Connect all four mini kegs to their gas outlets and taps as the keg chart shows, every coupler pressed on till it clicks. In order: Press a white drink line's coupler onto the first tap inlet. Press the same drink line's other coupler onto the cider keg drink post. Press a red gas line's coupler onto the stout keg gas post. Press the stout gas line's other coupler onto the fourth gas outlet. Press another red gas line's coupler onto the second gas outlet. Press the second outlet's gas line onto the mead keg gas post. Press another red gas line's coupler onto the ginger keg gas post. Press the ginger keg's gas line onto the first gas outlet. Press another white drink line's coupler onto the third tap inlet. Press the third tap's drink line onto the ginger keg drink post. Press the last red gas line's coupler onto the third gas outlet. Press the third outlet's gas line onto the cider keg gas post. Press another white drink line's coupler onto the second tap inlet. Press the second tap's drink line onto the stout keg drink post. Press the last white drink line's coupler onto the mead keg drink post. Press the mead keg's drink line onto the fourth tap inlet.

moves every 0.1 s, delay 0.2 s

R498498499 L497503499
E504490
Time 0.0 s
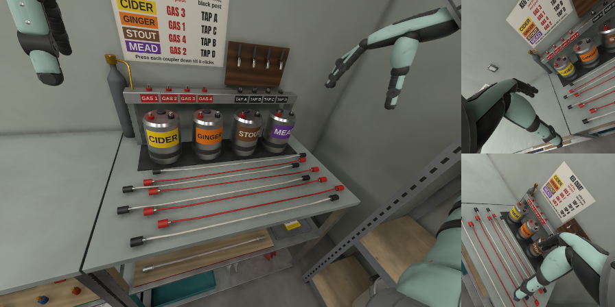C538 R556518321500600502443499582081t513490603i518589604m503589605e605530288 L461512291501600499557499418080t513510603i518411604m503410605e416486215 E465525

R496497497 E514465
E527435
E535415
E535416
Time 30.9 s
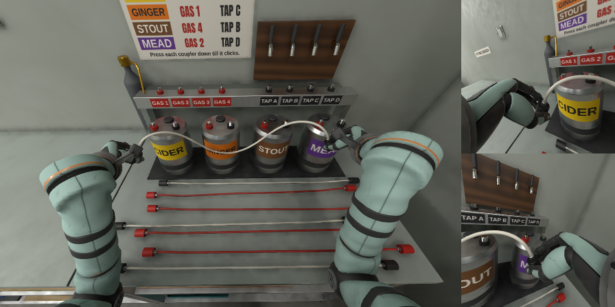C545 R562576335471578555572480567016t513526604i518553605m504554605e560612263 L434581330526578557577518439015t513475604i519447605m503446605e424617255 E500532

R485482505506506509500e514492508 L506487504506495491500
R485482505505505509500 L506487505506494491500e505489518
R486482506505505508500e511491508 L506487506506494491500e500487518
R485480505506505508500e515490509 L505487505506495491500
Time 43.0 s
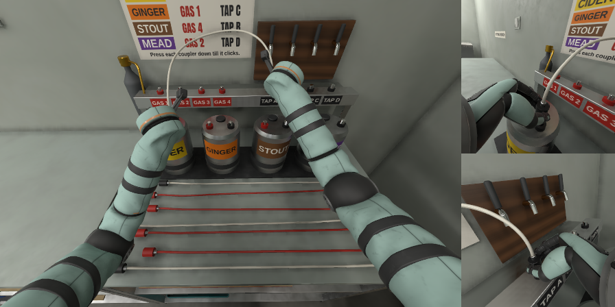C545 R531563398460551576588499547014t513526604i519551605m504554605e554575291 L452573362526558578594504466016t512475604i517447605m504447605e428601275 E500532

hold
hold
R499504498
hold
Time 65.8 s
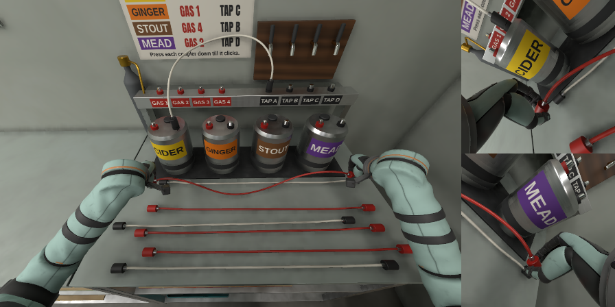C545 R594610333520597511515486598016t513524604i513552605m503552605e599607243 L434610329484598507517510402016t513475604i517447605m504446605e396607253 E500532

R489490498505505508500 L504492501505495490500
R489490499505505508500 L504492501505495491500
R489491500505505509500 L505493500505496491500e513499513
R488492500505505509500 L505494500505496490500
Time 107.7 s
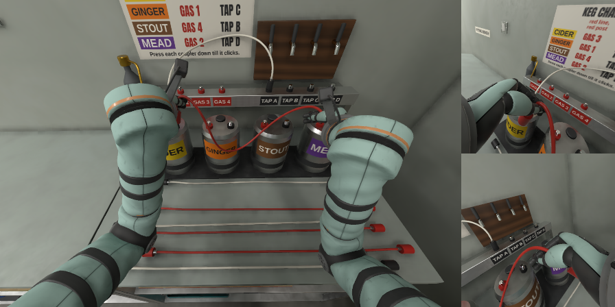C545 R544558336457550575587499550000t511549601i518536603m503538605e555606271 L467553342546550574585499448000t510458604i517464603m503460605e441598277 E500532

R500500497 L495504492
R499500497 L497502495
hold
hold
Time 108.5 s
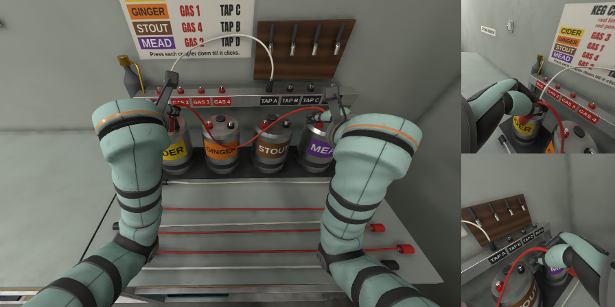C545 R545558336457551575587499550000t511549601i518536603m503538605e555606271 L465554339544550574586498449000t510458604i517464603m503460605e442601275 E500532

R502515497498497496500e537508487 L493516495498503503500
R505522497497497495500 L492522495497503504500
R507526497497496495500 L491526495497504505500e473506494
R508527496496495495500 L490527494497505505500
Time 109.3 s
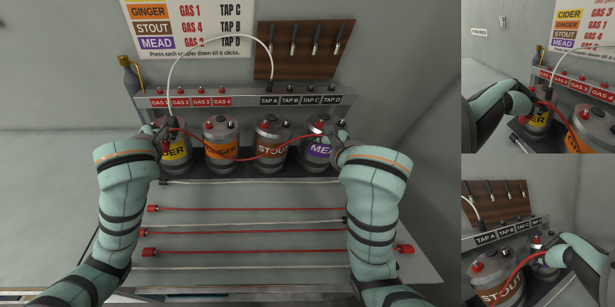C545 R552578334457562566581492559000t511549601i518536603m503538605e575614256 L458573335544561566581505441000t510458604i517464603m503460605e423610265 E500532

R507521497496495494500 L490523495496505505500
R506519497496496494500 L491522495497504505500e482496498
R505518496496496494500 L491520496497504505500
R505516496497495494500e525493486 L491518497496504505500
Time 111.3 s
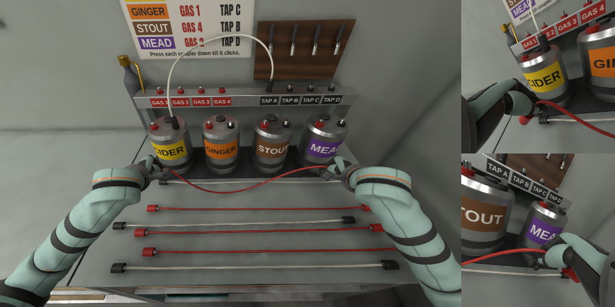C545 R566605329477592532546482587000t511549601i518536603m503538605e602605241 L445603330524592530548515414000t510458604i517464603m503460605e392605253 E500532

R500505498496495493500 L495507499497505506500
R500505498496495494500 L495506498497505506500
R500505497496495494500 L495506498496505506500
R500505498496495493500 L494507498496505506500
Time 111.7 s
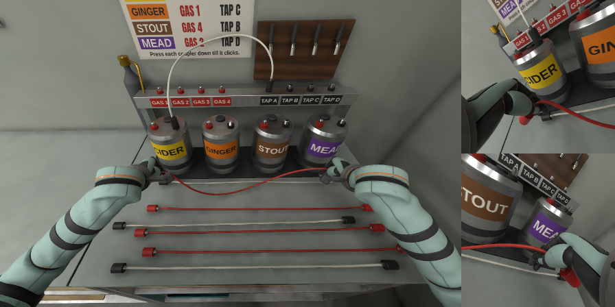C545 R568607329485596525537483591000t511549601i518536603m503538605e604602242 L444606330517596523540515409000t510458604i517464603m503460605e390602253 E500532

R501505498496495493500 L493508497496505506500
R501506498496496494500 L494508497496505506500
R501507498496496494500 L494508497496505506500
R501507498496495493500 L494508497496504506500
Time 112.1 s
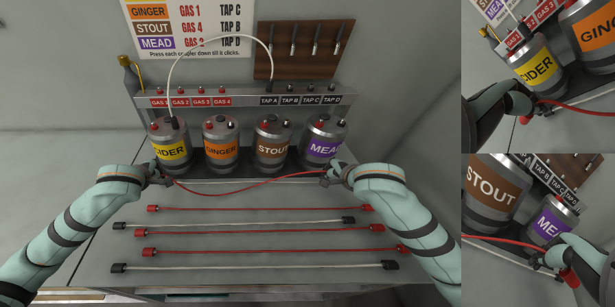C545 R570610328493598518529485594000t511549601i518536603m503538605e606600243 L442609329509598516531513406000t510458604i517464603m503460605e388600254 E500532

R501506498496495493500 L494509498496504506500
R501506498496495493500 L494509499496505506500
R501507499496495494500 L494509499497505506500
R501507499496495494500 L494510499497505506500
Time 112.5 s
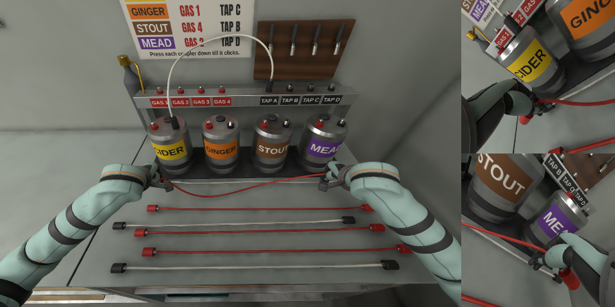C545 R572614328502599512520488597000t511549601i518536603m503538605e607598244 L440612329500600510523509403000t510458604i517464603m503460605e387599254 E500532

R501507498496495493500 L494510499496505506500
R502508498496495493500 L494510498496505506500
R502509498496495494500 L493510498496505506500
R502509498496495494500 L491510499496504506500
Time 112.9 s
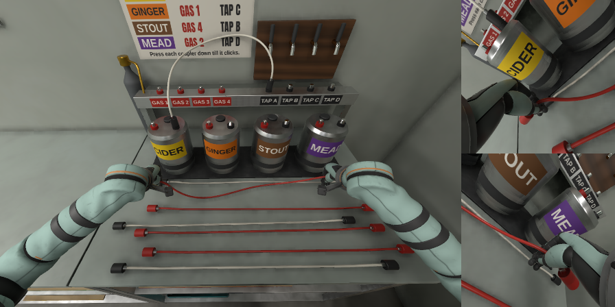C545 R574617328512599507511492599000t511549601i518536603m503538605e608597245 L438616328490599504514506401000t511458604i517464603m503460605e386597254 E500532

R501509498496495493500 L492510498497504506500
R501509497496495493500 L493510498497505506500
R501508497497496494500 L494510499497504505500
R501507498497497495500 L495509499497503504500
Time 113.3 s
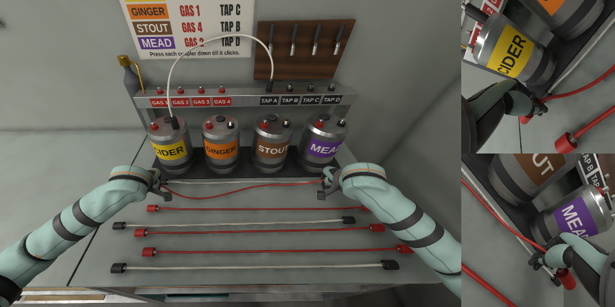C545 R576622327521598502503497600000t511549601i518536603m503538605e609596245 L435621328480598500506501400000t511458604i517465603m503460605e385596254 E500532

R500505499498498497500 L496506499498503503500
R499503498498498498500 L497504499499502502500
R498501498
hold
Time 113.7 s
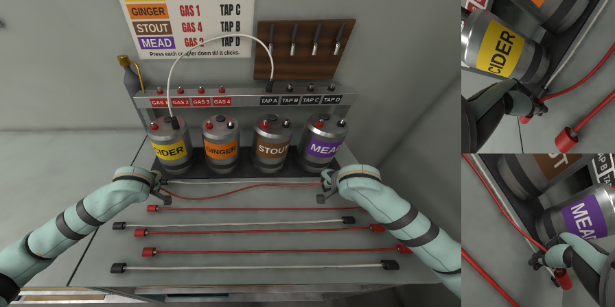C545 R577624327526596500499500600000t511549601i518536603m503538605e609595245 L433623328475597498502498400000t511458604i517465603m503460605e384595255 E500532

L498501499500500500500
hold
hold
hold
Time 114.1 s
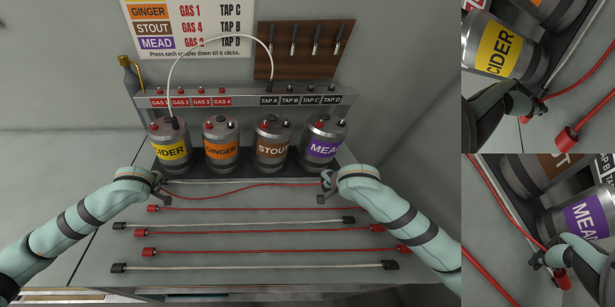C545 R577624327526596500499501600000t511549601i518536603m503538605e609595246 L433623328475597498502498400000t511458604i517465603m503460605e384595255 E500532

hold
R498499498 L497501499
hold
hold
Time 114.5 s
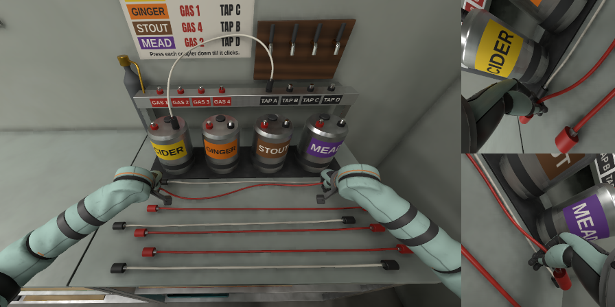C545 R577624327526596500499501600000t511549601i518536603m503538605e609595246 L433623328475597498502498400000t511458604i517465603m503460605e384595255 E500532

L498501498
hold
Rt508527481m501492495
hold
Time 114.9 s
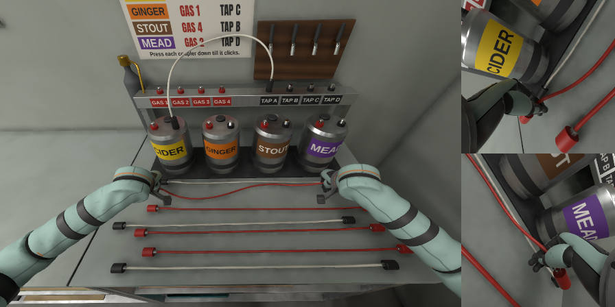C545 R577624327526596500499501600000t511550601i518536603m504533603e609595246 L433623328475597498502498400000t511458604i517465603m503460605e384595255 E500532

hold
hold
hold
Re492510501
Re482523499 Le512500516
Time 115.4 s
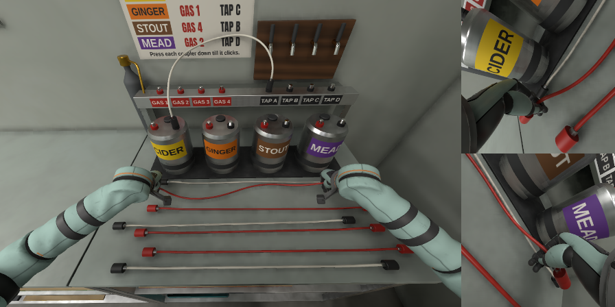C545 R577624327526596500499501600000t511550601i518536603m504533603e609595246 L433623328475597498502498400000t511458604i517465603m503460605e384595255 E500532

Re475528498
Re472527498 L498501499
Re476520500
R497500498500500499500
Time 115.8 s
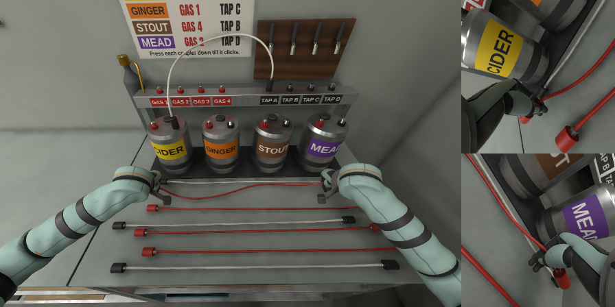C545 R577624327526597500499501600000t511550601i518536603m504533603e599607243 L433623328475597498502498400000t511458604i517465603m503460605e384594255 E500532

hold
hold
hold
hold
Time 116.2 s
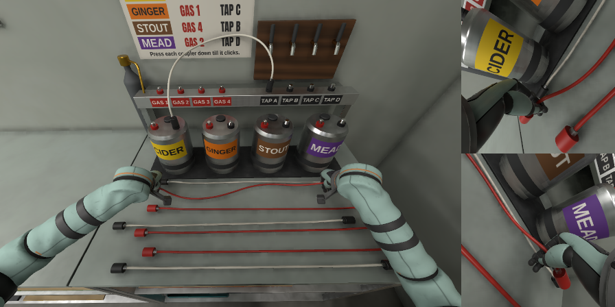C545 R577624327527596500499501600000t511550601i518536603m504533603e596610243 L433623328475597498502498400000t511458604i517465603m503460605e384594255 E500532

R500501497 L497504499
R503504495 L495506498
R506506493 L493509498
R508506492501500500500 L492510498
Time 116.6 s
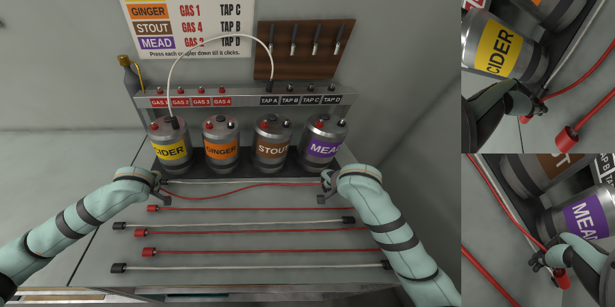C545 R578625327527596500499501600000t511550601i518536603m504533603e597610242 L433624328475597497502498400000t511458604i517465603m503460605e383594255 E500532

R506505494 L493509498
R502504495 L494507499
R500502497
L497502499
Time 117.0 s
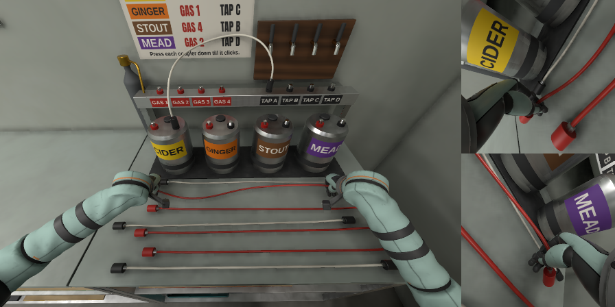C545 R581627325526596501499499600000t511550601i518536603m504533603e599610238 L431627328475597498502498400000t511458604i517465603m503460605e382595253 E500532

hold
hold
hold
hold
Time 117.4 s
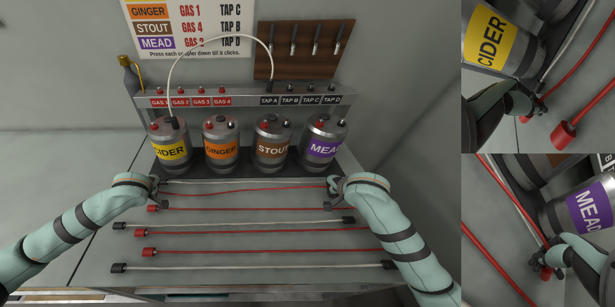C545 R582628325527596501499499600000t511550601i518536603m504533603e599609237 L430628328475597498502498400000t511458604i517465603m503460605e382595252 E500532

Rt507525483i496481488m501494496 Lt508467479i498517489m501511493
Rt504506495i499495497m499508501 Lt505485492i500502498m500498498
Rt502480504i501517503m499524504 Lt503512501i501481503m500485501
Rt502464504i500529502m499530504 Lt502530502i501469504m500477502
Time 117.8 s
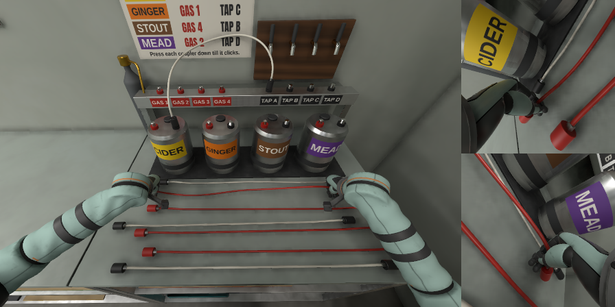C545 R582628325527596501499499600000t511550601i518537603m504533603e599610237 L430628328475597498502498400000t510458604i517465603m503460605e382595252 E500532

Rm499526505 Lt503534502i500471502m500480501
Ri499521502m500515501 Lt502525501i499482500m500485499
Rt500486500i499508500m501508499 Lt500509499
Lm500497500
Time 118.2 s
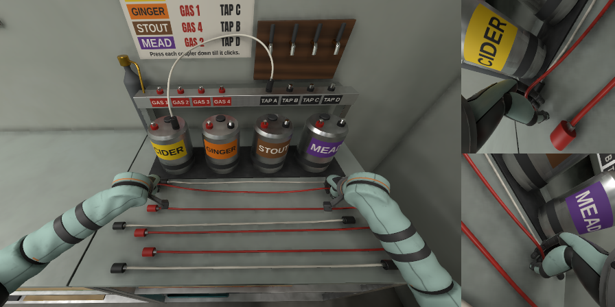C545 R582628325526596501499499600028t513521605i519562606m503561606e599610237 L430628328475597498502498400033t513483605i518436606m503438606e382595253 E500532

hold
Rm500501500 Lm500501500
hold
Li500501500
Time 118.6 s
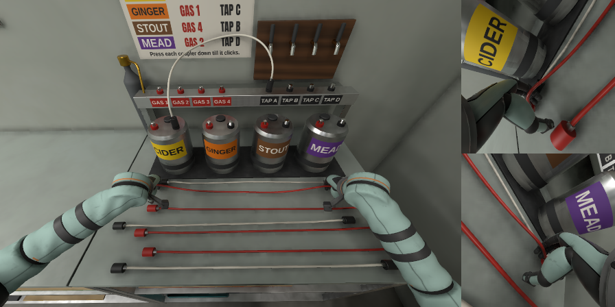C545 R582628325526596501499499600041t513513604i518566606m504566605e599610237 L430628328475597498502498400042t513488604i518433605m503433606e382595253 E500532

hold
hold
R498498498t500496500i500504500m500504500 L498500498t500504500i500495500m500495500
R498497498t500490500i500510500m500510500 L498498497t500510500i500490500m500490500
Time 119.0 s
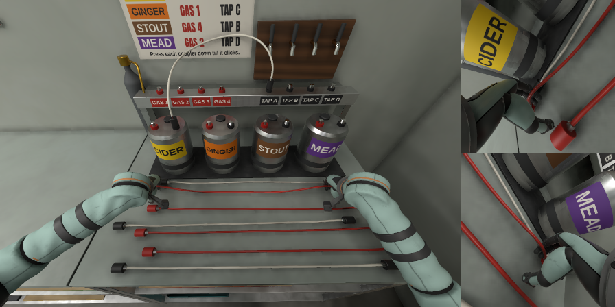C545 R582628325526596501499500600042t513512604i518566606m503566605e599610237 L430628328475597498502498400041t513488604i518434605m503434605e382595252 E500532

R498494498t500485500i500515500m500514500 L499495497t500515500i500485500m500485500
R498491498t500483500i500517499m500517500 L499493497t500518499i500486500m500483500
R499490497500500499500t500485499i500513499m500515500 L498492497t500514499i500490500m500486500
R499490496i500508499 L497493496i500492499
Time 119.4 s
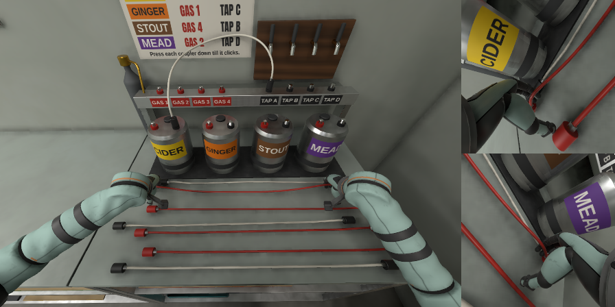C545 R582626324526596501499500600065t512501605i518579606m503578605e599609238 L430626327475597498502498400065t512499605i518421606m503422605e382594253 E500532

R498492496 L497495496501499500500
R498494496m500501500 L497496496
R498495495501501500500 L497497496501500500500
R498496495502501500500 L498498495502500500500
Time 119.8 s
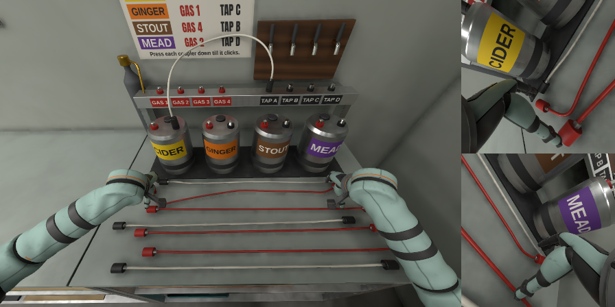C545 R582622324527596501499499600081t512490603i518589604m503590605e600608239 L430623326475597498502499400080t512510603i518412605m503411605e381593253 E500532

R498496495502500500500 L498498495503500500500
R499496496503500500500 L497499495503500500500
R499497496503500500500 L497500496503500500500
R499498496503500500500 L497500496503500500500
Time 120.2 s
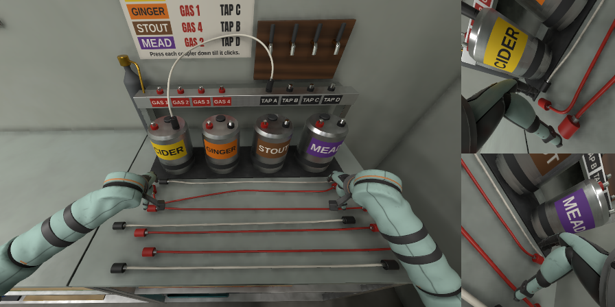C545 R582621322527596504500496600081t512489603i518589604m503590606e600609236 L430621325474597502502502400080t512510603i518412605m503411605e380593251 E500532

R499498496503500500500 L497499496503499500500
R499499495502500499500 L497499495503499499500
R498499495502499500500 L497500495503500499500
R498499495503499500500 L497501495503500500500
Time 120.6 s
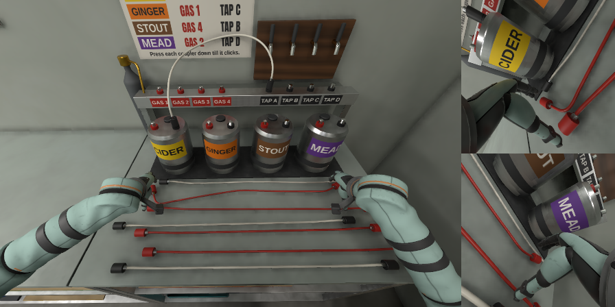C545 R583620321527596508500491600081t512489603i518589604m503590606e601609234 L430620324474596506502506400080t512510603i518412605m503411605e379593249 E500532

R498499495503500500500 L497501496503500500500
R498500496502500500500 L497501497503500500500
R498500497
R498500497501500500500 L497502498
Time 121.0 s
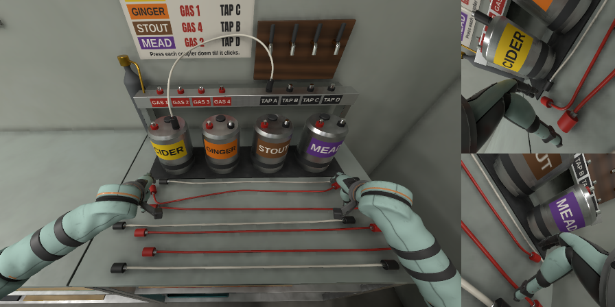C545 R583620320527595513499487599081t512489603i518589604m503590606e602609231 L430620323474596510502511401080t512510603i518412605m503411605e378594247 E500532

hold
L498501498
hold
hold
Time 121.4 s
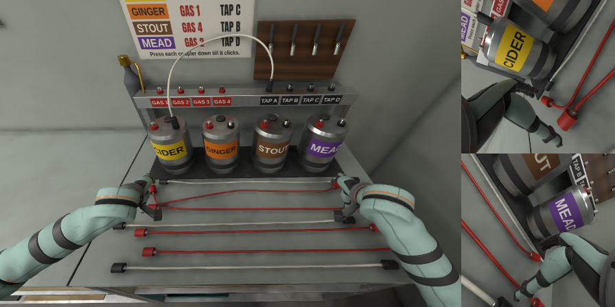C545 R583620320527595514500486599081t512489603i518589604m503590606e602610230 L429620322474596511502512401080t512510603i518412605m503411605e378594247 E500532

hold
hold
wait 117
Re493505505
Re481514505
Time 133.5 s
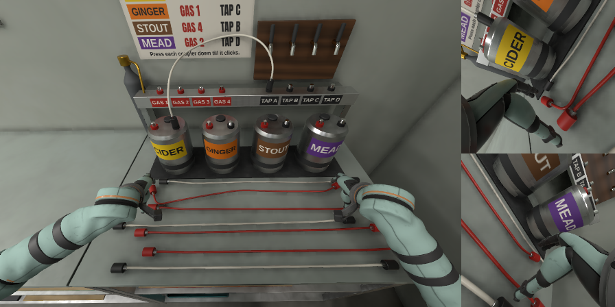C545 R583620320527595514500486599081t512489603i518589604m503590606e602610230 L430620322474596511502512401080t512510603i518412605m503411605e378594247 E500532

Re473518505
Re471516506
Re479510506
hold
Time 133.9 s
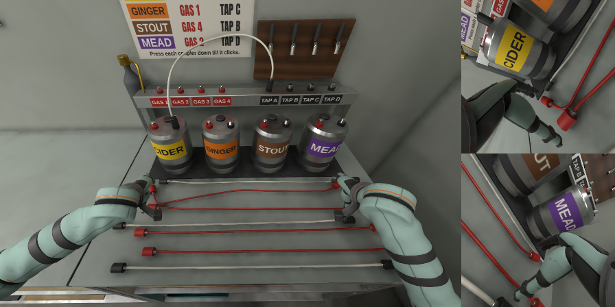C545 R583620320526595514499486599081t512489603i518589604m503590606e590618230 L430620322474596511502512401080t512510603i518412605m503411605e378593247 E500532

hold
hold
hold
hold
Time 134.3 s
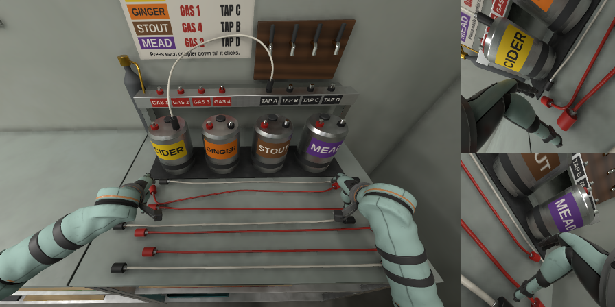C545 R583620320527595514500486599081t512489603i518589604m503590606e587619230 L430620322474596511502512401080t512510603i518412605m503411605e378594247 E500532

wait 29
R499500499t500506501i500496501m500498499 L497501499500501500500t500495501i500502501m500501500
R499500501499499499500t500512501i500489501m500492499 L497502500500504500500t500489501i500507501m500507500
R499499502499497499500t500516501i500485501m500488500 L497502501500507500500t500485501i500512501m500512500
R500499503499496500500t500514500i500487500m500487500 L496502502500508500500t500488500i500511500m500512500
R500500503499495500500t500513500i500488500m500487500 L496501502499510500500t500489500i500510500m500512500
